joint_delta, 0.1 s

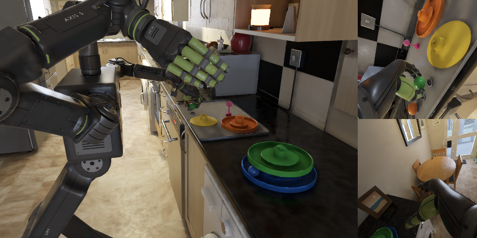R joints 44 129 15 132 97 -91 135, 292 -376 433, 79 6 -61, 8 -100 1, 96, tips 15 -12 123, 21 106 124, 4 106 125, -13 107 122, -28 104 102. L joints 82 86 -90 112 49 -51 17, 478 465 54, 16 43 -89, -96 28 -4, 31, tips 15 -21 124, 24 -68 126, 6 -67 125, -10 -40 63, -21 -39 57. Torso joints 429. Base. Camera 128 -881 528, 18 91 -37, 98 -20 -1

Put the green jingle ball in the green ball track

L516503519504531474475485t501485498i499509498m500505498r500500497l501500498 B500500500
